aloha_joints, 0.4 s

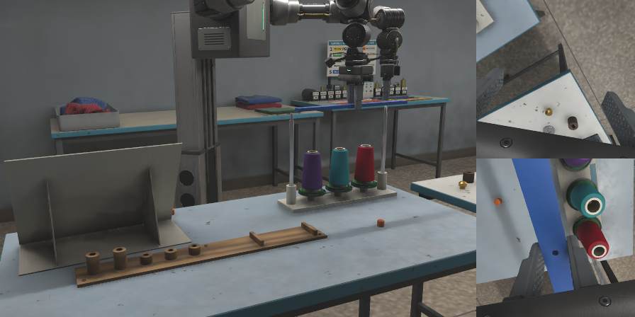R joints 96 21 -111 104 -71 1 129, 498 -157 330, 0 0 -100, -69 73 0, 26. L joints 90 31 -102 84 -78 1 144, 574 264 323, 0 0 -100, 0 100 0, 110. Torso joints 936. Camera 649 -1589 485, -34 91 -22, 94 35 -2
[1.574, 0.533, -1.778, 1.468, -1.366, 0.023, 2.508, 1.00, 1.684, 0.372, -1.932, 1.817, -1.230, 0.024, 2.245, 0.23, 0.936]

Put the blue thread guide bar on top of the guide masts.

[1.569, 0.528, -1.780, 1.461, -1.363, 0.021, 2.507, 1.00, 1.701, 0.239, -1.955, 1.917, -1.190, 0.002, 2.467, 0.00, 0.938]
